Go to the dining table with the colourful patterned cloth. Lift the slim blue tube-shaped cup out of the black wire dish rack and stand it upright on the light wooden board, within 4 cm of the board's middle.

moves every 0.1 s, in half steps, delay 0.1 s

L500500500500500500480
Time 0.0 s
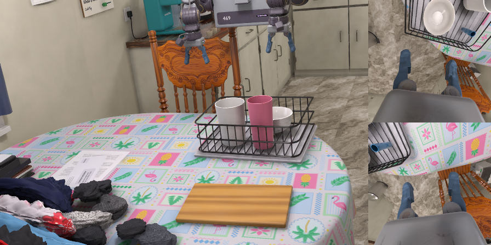C522 R493615707500600500409500541072e495516753 L568604663500600500409500541072e589514713

L489510504497502502500
L470524512493504504500
L446542522486506508500
L424558532483506510500
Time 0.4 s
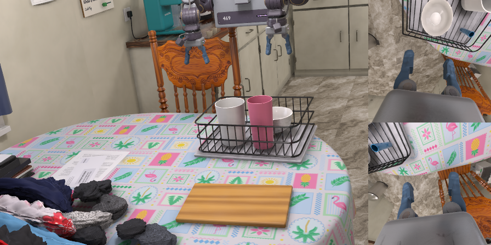C522 R493615707500600500409500541072e495516753 L565606664499600498409500542056e589514713

L409570538479508512500
L402578542476510514500
L399580541474510515500
L399582541475510517500e435546495
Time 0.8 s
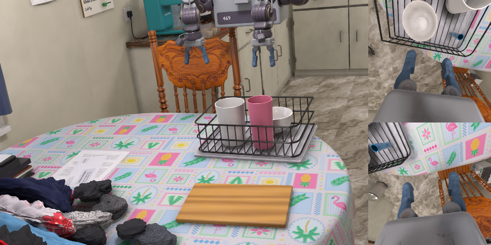C522 R493615707500600500409500541072e495516753 L551618670492599486412500547052e581517713

L400584539475510517500e447558480
L401586536475510517500e456572467
L412582527476510514500e466578460
L429574517479508512500e474580459
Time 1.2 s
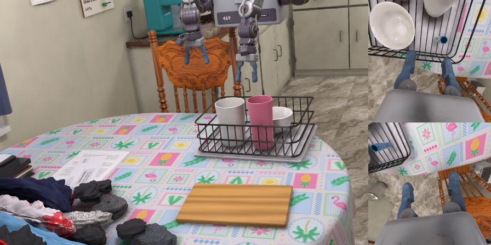C522 R493615707500600500409500541072e495516753 L534632676483595473414500551052e571526710

L454554508484506509500e487562468
hold
L491512500
hold
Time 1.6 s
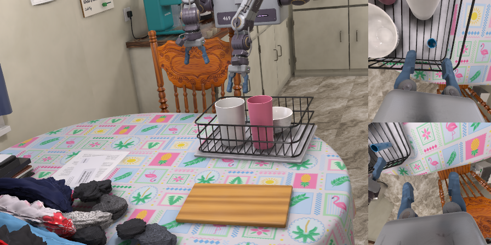C522 R493615707500600500409500541072e495517753 L527640677478592466416500554052e568537705

hold
hold
L494520490
L487540482e494544481
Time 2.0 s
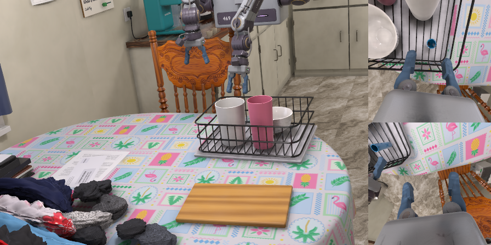C522 R493615707500600500409500541072e495517753 L526641677478591466416500554052e568538705

L481564474e493572472
L481574471
L484572472
L487558477
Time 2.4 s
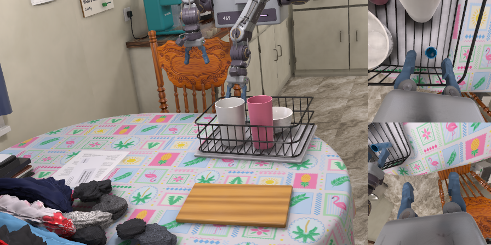C522 R493615707500600500409500541072e495516753 L524651673478591466416500554052e567547701

L492536486
L496518493
hold
L500502500500500500460
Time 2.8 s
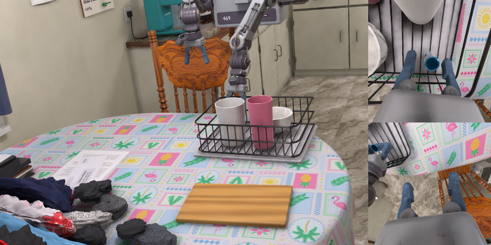C522 R493615707500600500409500541072e495516753 L522657670478591466416500554052e565555700

L500500500500500500460
L500500500500500500460
L500500500500500500460
L500500500500500500460
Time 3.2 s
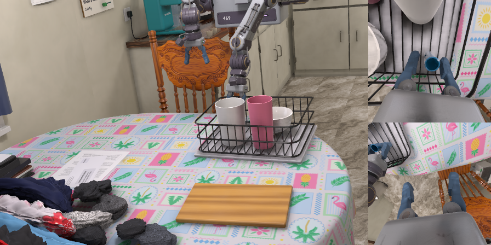C522 R493615707500600500409500541072e495516753 L522657670478591466416500554036e565556700

hold
hold
hold
hold
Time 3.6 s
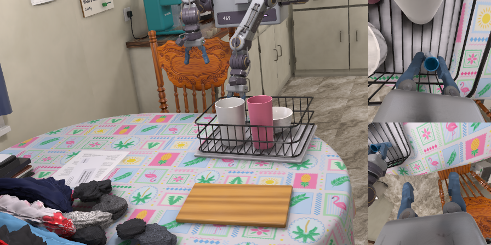C522 R493615707500600500409500541072e495516753 L522657670478591466416500554022e565556700

hold
hold
hold
L500476500
L500450500
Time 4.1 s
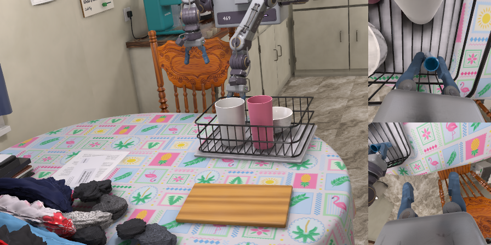C522 R493615707500600500409500541072e495516753 L522657670478591466416500554022e565556700

L499416498
L499394498
L500378500
L500370500
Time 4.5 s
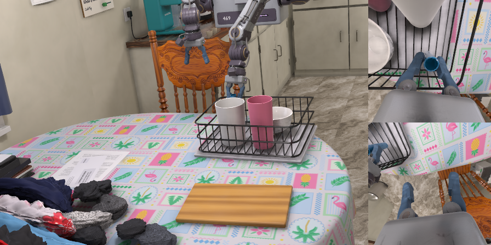C522 R493615707500600500409500541072e495517753 L522646670478591466416500554022e567546701

L499368494
L498370485
L497386470
L496408461
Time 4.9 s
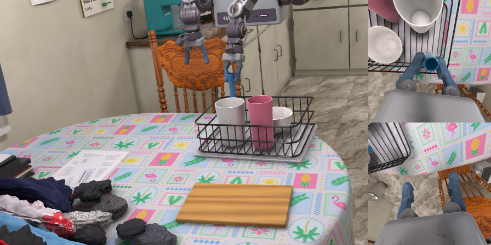C522 R493615707500600500409500541072e495517753 L522624670478591466416500554022e573530706

L496440468
L498470480
hold
hold
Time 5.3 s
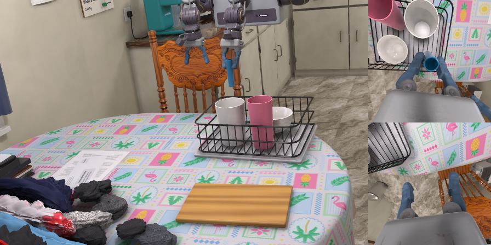C522 R493615707500600500409500541072e495516753 L522612665478591466416500554022e576525708

hold
hold
B505501500
B513504500
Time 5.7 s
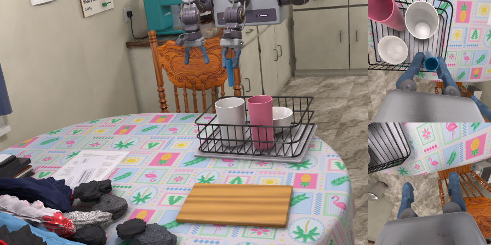C522 R493615707500600500409500541072e495516753 L522612664478591466416500554022e576525708

B523507500
B532509500
L499498498 B539511500
B546513500
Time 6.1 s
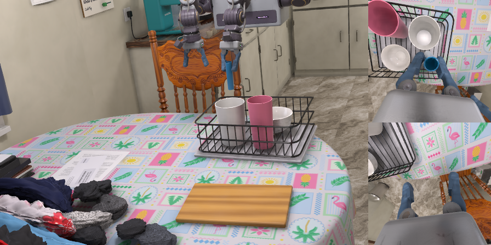C522 R491615696500600500409500541072e493516744 L520612653478591466416500554022e575525698

B553515500
B558516500
B562517500
B564518500
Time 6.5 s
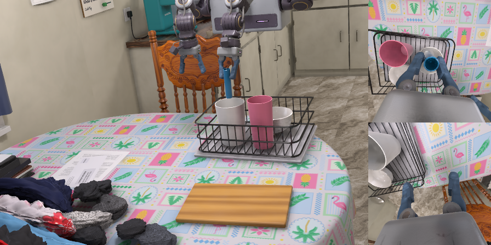C522 R487615671500600500409500541072e490516721 L516612628478591466416500554022e571525675

B565519500
B565519500
B563518499
B560517499
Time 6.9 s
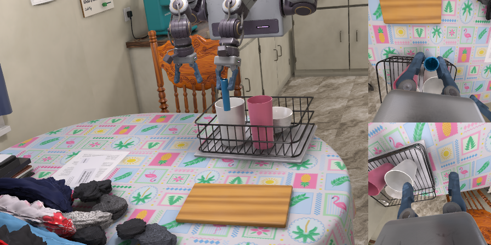C522 R483615642500600500409500541072e485516691 L512612598478591466416500554022e567525645

B556516500
B551514500
B544512500
B537510500
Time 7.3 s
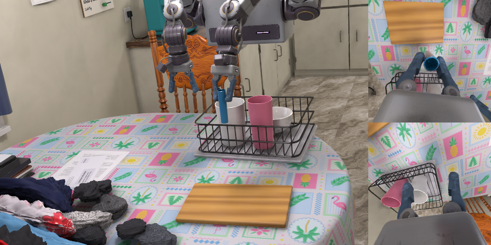C522 R479615617500600500409500542072e481517665 L508612574478591466416500554022e563525620

B529508500
B520506500
B511504500
hold
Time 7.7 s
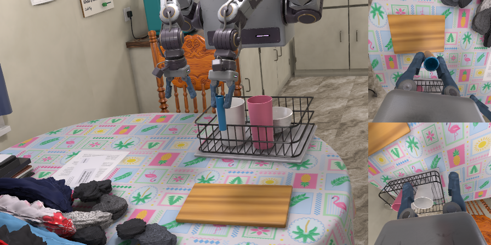C522 R477615605500600500409500542072e479517652 L506612562478591466416500554022e561525606

hold
hold
hold
hold
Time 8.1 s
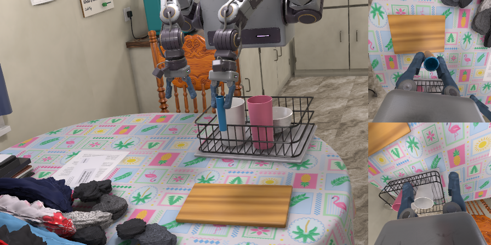C522 R477615605500600500409500542072e479517651 L506612562478591466416500554022e561525605

L502514478
L505532456
L506554434
L509572423
